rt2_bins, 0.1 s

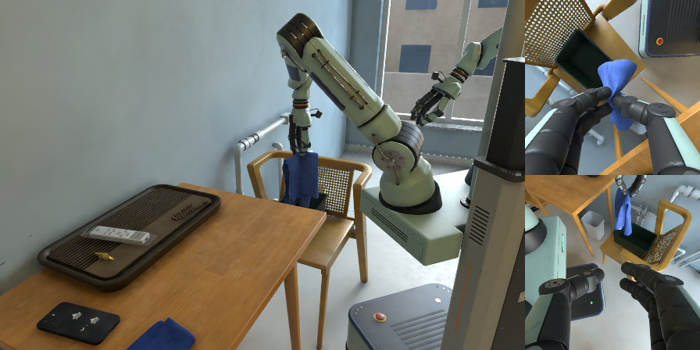R 361 -94 973, 12 61 -78, 97 -23 -3, 26, tips 0 -25 176, 15 23 178, -15 24 178. L 518 323 853, 1 0 -100, -100 -3 -1, 0, tips 0 11 175, 15 -10 177, -15 -11 177. Camera -782 872 1384, 87 -26 -41, -30 -95 -4

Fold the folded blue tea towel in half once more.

0 128 128 128 128 128 128 211 128 128 128 128 128 128 128 128 128 119 130 131 128 128 150 255 128 128 128 128 128 128 128 128 128
